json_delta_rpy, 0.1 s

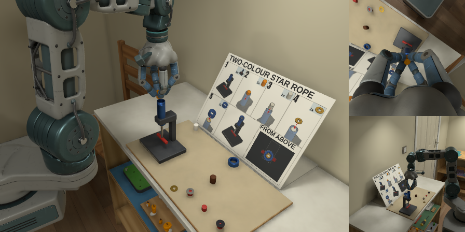R 506 45 1022, 0 0 -100, 21 98 0, 13, tips 0 -15 157, 16 0 157, 0 17 157, -16 0 157. Camera 152 -636 1440, 43 71 -55, 86 -51 0

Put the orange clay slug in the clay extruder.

{"arm": {"position": {"x": 1.2, "y": 0.7, "z": -1.3}, "grip": 0.00}}
